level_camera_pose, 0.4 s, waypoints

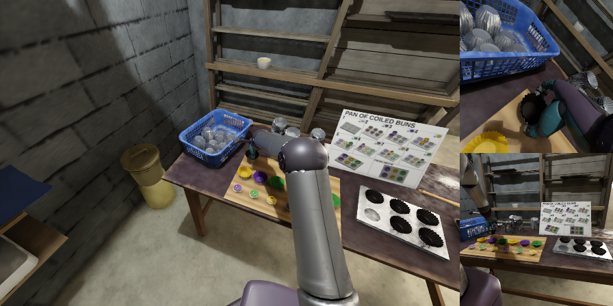R 120 682 675, 0 100 0, 4 0 100, 67, tips 15 5 124, 24 88 125, 6 87 125, -10 41 61, -22 40 55. Camera 743, 0 71 71, 100 0 0
R530670419500600500504500600067t500500500i500500500m500500500r500500500l500500500

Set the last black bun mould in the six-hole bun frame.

R552661405500600500523500597052t500504500i499498500m500498500
